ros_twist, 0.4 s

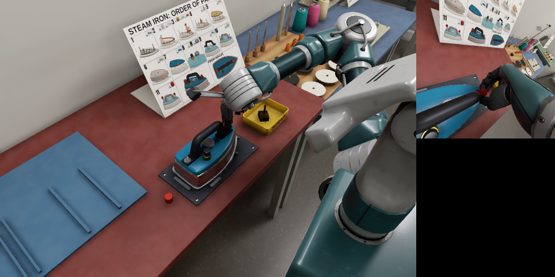R 418 -248 106, 0 0 -100, 54 -84 0, 13, tips 15 29 124, 23 57 125, 7 57 125, -10 42 56, -22 42 51. Base. Camera 113 308 707, 38 -57 -72, -83 -56 0

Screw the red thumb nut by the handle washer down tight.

twist: {linear: {x: 0.000, y: 0.000, z: 0.000}, angular: {x: 0.00, y: 0.00, z: 0.00}}
gripper: {position: 0.024}
thumb: {thumb_x: -0.007, thumb_y: -0.056, thumb_z: 0.013}
index: {index_x: 0.003, index_y: 0.041, index_z: 0.008}
middle: {middle_x: 0.001, middle_y: 0.041, middle_z: 0.011}
ring: {ring_x: 0.000, ring_y: 0.001, ring_z: 0.004}
little: {little_x: 0.000, little_y: 0.000, little_z: 0.000}
cmd_vel: {linear: {x: 0.000, y: 0.000}, angular: {z: 0.000}}
